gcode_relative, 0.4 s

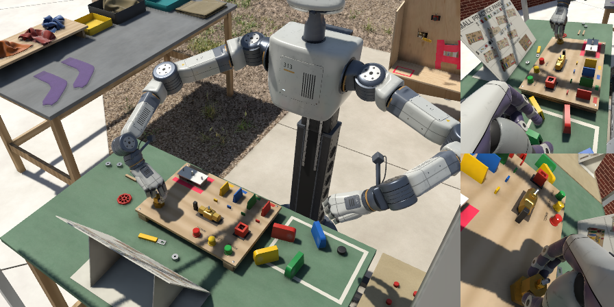R 604 -295 926, 0 2 -100, 9 100 2, 20, tips 16 30 124, 24 64 125, 6 66 125, -10 43 55, -22 42 50. L 469 301 1100, -38 -32 -87, -65 76 0, 14, tips 15 -26 125, 15 -67 126, 7 -43 74, -10 -40 66, -21 -39 59. Base. Camera 1294 532 2013, -61 -44 -65, -57 82 -3

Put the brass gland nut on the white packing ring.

T1 G91 G1 X0.9 Y0.0 Z-3.4 A0.0 B0.0 C0.0 S5.6
T2 G91 G1 X0.0 Y0.0 Z0.0 A0.0 B0.0 C0.0 S13.5
